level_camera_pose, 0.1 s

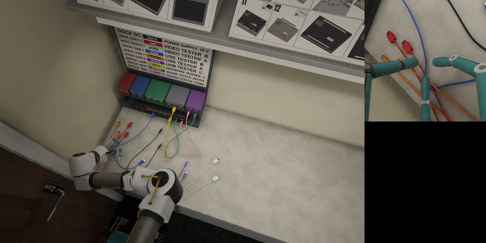R -333 1026 387, 19 82 54, -26 57 -78, 26, tips 0 -19 200, 17 10 200, -17 10 199. Base. Camera 1097, 1 88 47, 100 -1 0
R417757347519582554474557422026t500500500i500500500m500500500 B500500500

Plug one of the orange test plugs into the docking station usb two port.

R409758353512582557484558420027i499499500m500500501
